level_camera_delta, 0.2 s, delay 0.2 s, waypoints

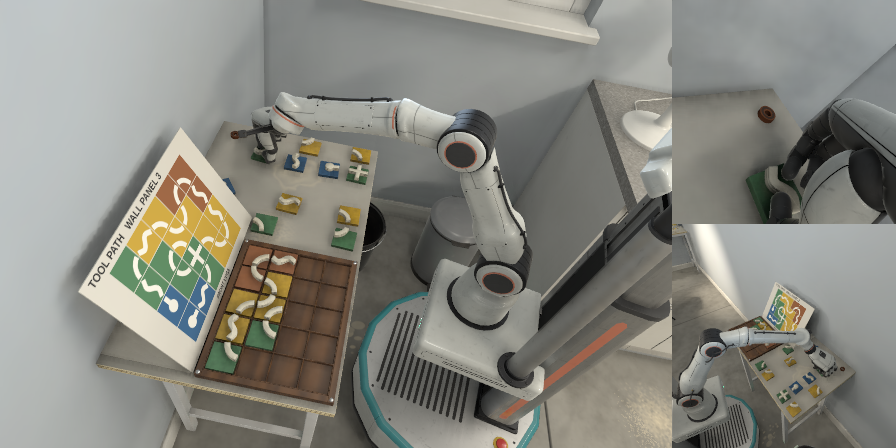R -108 920 1006, -2 100 6, -38 -6 92, 5, tips 24 47 155, 25 87 156, 9 61 105, -14 57 94, -30 55 85. Base. Camera 930, 9 77 63, 99 -11 0

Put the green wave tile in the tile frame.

R500503500500499501495t500501500i501491501m500500499r500501499l500500499 B500500500
